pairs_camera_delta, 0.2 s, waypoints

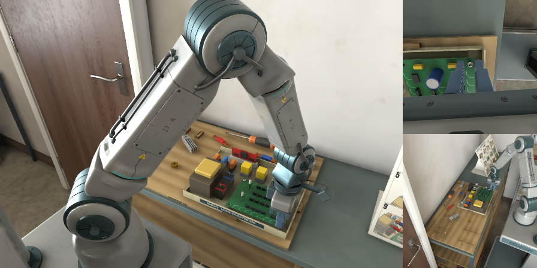R 211 228 802, 3 82 57, -46 52 -72, 16. Base. Camera 702, -2 -82 -57

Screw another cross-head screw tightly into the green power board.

position x=+0 y=+2 z=+1 rotation rx=-0.3 ry=-24.7 rz=-17.0 | base forward=+0 left=+0 turn_left=+0.0
